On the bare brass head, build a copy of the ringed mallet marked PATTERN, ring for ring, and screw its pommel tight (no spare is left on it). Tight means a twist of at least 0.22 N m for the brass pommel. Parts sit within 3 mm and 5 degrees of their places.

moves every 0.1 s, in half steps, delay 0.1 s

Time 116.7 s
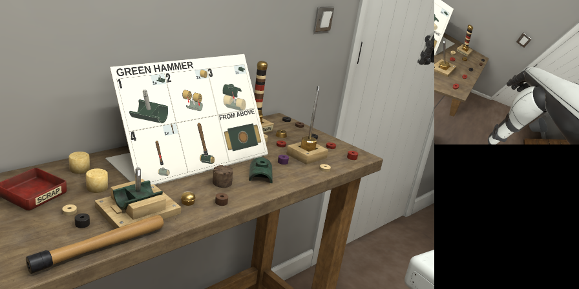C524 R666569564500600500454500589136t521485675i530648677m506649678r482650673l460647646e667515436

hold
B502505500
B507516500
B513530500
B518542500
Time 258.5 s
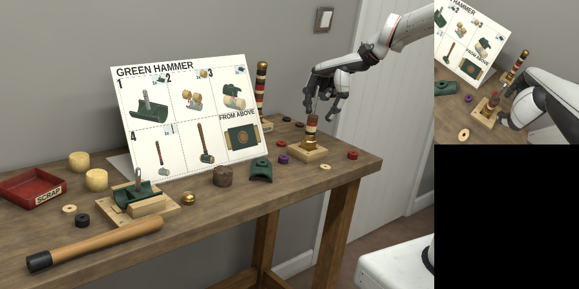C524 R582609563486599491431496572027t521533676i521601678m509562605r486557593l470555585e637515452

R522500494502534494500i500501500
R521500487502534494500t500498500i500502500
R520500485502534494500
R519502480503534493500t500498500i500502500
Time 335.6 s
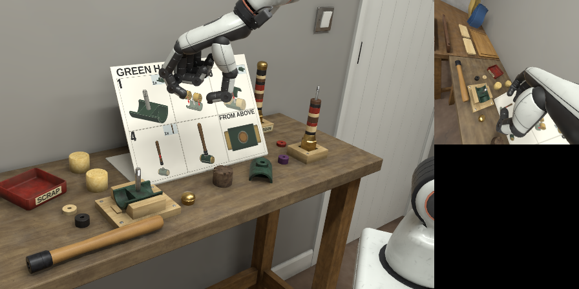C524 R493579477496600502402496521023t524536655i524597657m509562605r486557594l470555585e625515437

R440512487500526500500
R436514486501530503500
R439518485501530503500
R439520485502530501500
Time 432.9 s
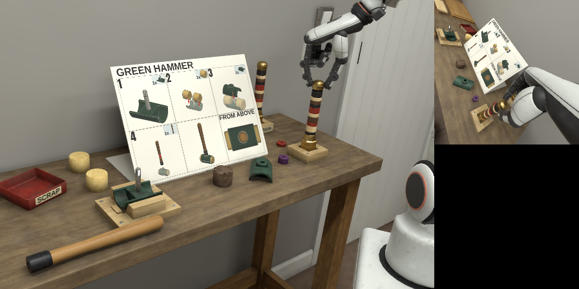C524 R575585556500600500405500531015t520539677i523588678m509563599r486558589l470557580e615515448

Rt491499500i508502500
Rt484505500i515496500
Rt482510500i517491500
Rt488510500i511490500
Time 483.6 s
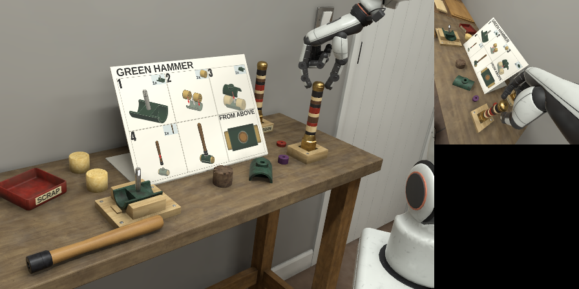C524 R575586556500600500405500531016t507538676i534589678m510563598r486558589l470557580e615515448

Rt503511500i499489498
Rt510512499i493487497
Rt510512499i492488497
Rt512508500i493491497
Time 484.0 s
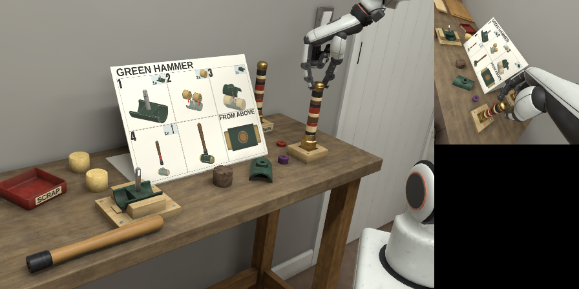C524 R575585556500600500405500531002t501548677i541579678m510563598r486558589l470557580e615515448

Rt513508499
Rt515508499i494492496
Rt516508498i492492495
R501500498t517508498i491492496
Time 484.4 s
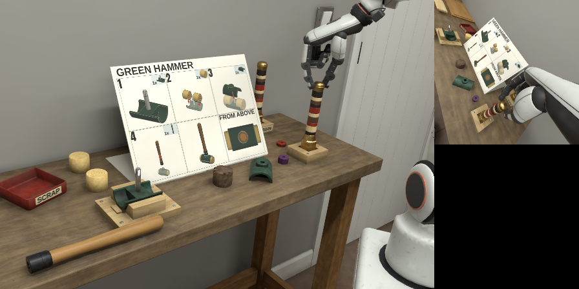C524 R575586556500600500405500531004t503546676i536581678m510563598r486559589l470557580e615515448

Rt518508498i491491496
Rt518509498i493490496
Rt519510498i495489496
Ri498489496
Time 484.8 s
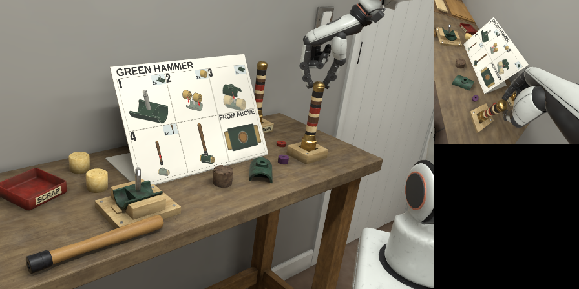C524 R575586557500600501405500530007t510545675i524585678m510563598r486559589l470557580e615515449

Rt509492501i498505500
Rt508489501i499508500
Rt504492501i501507501
Rt493498500i509502500
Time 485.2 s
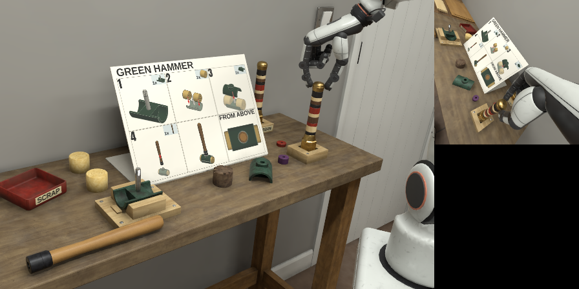C524 R575586556500600500405500531019t519536676i522590677m510563598r486559589l470557580e615515448

Rt485505500i515496500
Rt483510500i517491500
Rt489510500i511491500
Rt498510500i502490499
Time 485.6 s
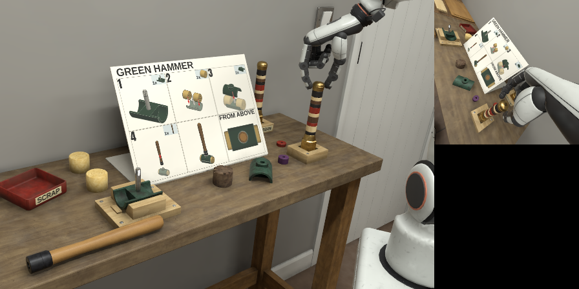C524 R575586556500600500405500531010t502542677i541585678m510563598r486559589l470557580e615515448

Rt507512499i495488497
Rt510513499i492487497
Rt512509500i493490497
Rt512508500i493491497
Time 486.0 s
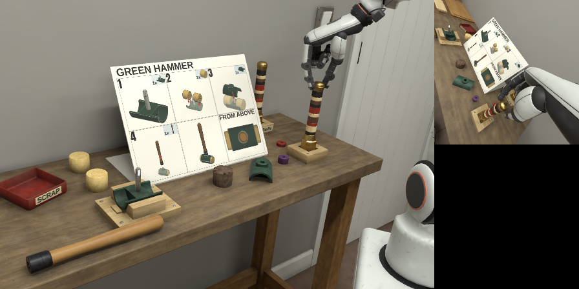C524 R575585556500600500405500531002t501548677i540579678m510563598r486559589l470557580e615515448

Rt514508499
Rt515508498i493492495
Rt516508497i492492495
Rt517509497i491491495
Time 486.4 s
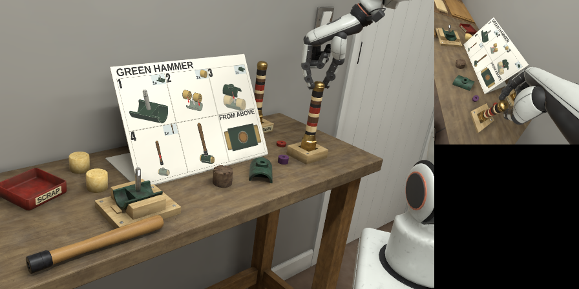C524 R575586556500600500405500531006t504545676i535582678m510563598r486559589l470557580e615515448

Rt517510497i492490496
Rt516511497i494489496
Rt517512498
Rt512497501i496503500
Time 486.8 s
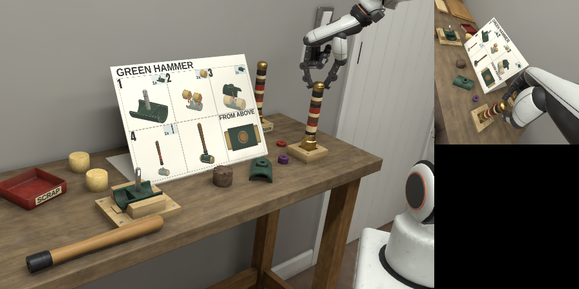C524 R575586557500600500405500530011t510542675i524586678m510563598r486559589l470557580e615515448

Rt508494501i498506500
Rt506493501i500507500
Rt496497500i505503500
Rt487502500i513498500
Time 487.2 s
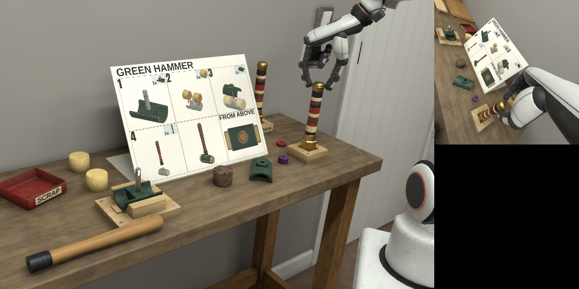C524 R575586556500600500405500531020t520536677i523591678m510563598r486559589l470557580e615515448

Rt482508500i517493500
Rt485510500i515491500
Rt494510500i505491500
Rt504511499i497489498
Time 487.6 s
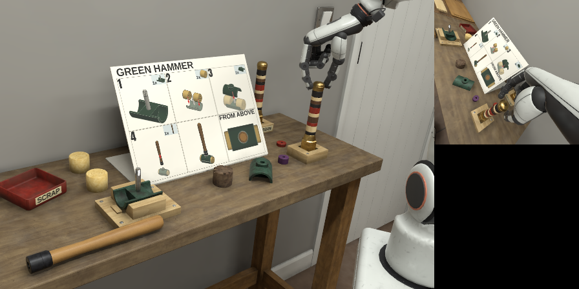C524 R575586556500600500405500531008t500544677i543584678m510563598r486559589l470557580e615515448

Rt510513499i492487496
Rt512509500i493490497
Rt512508500
Rt513508499i494491496
Rt514507499i493491496
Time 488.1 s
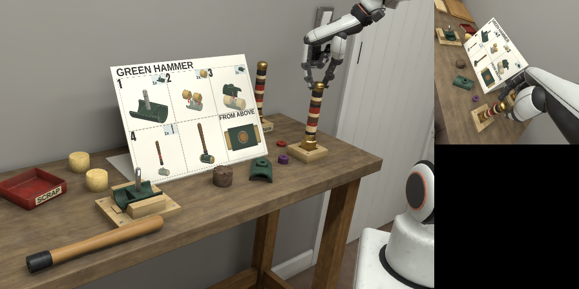C524 R575585556500600500405500531003t502548677i539580678m510563598r486559589l470557580e615515448

Rt516507498i492491495
Rt517508498i492491496
Rt519509498i492491496
Rt518509498i493490496
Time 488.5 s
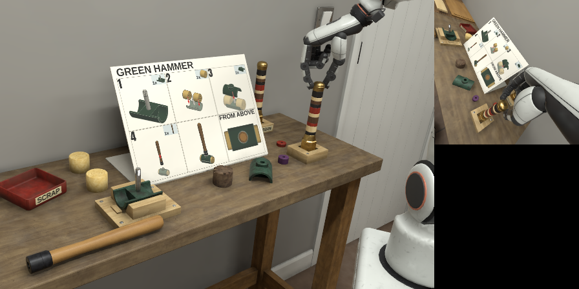C524 R575586557500600500405500531007t505545676i531584678m510563598r486559589l470557580e615515448

Rt519510498i495489496
Rt512495501i496502500
Rt509492501i499506500
Rt507491501i499508501
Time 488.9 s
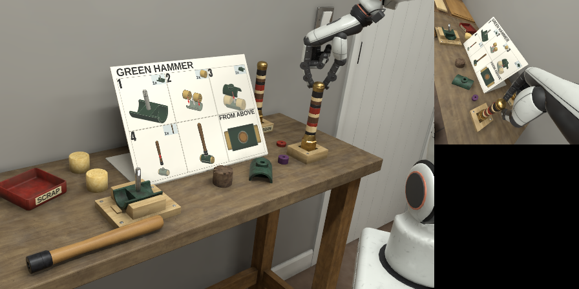C524 R575586557500600501405500531009t513544676i522585677m510563598r486559589l470557580e615515449

Rt499496500i503505500
Rt491500500i510500500
Rt483506500i516494500
Rt483510500i516491500
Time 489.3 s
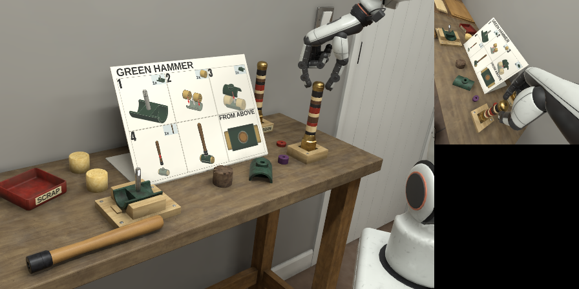C524 R575586556500600500405500531020t516536676i527592678m510563598r486559589l470557580e615515448

Rt490510500i509491500
Rt501511500i500490499
Rt509512499i494488497
Rt511513499i493487496
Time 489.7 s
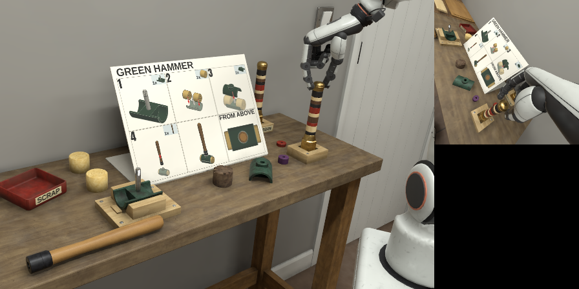C524 R575586556500600500405500531003t500547677i542580678m510563598r486559589l470557580e615515448

Rt512508500i494490497
Rt512508499i493491496
Rt513507499i492491496
Rt515508498i492491495
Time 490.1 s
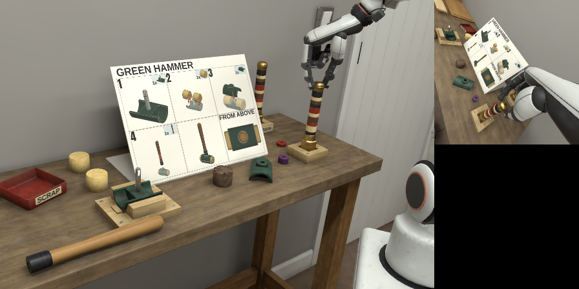C524 R575586556500600500405500531003t502547677i539580678m510563598r486559589l470557580e615515448

Rt516508498i492491496
Rt518509498i492491496
Rt518509498i493490496
Rt518510498i494490496
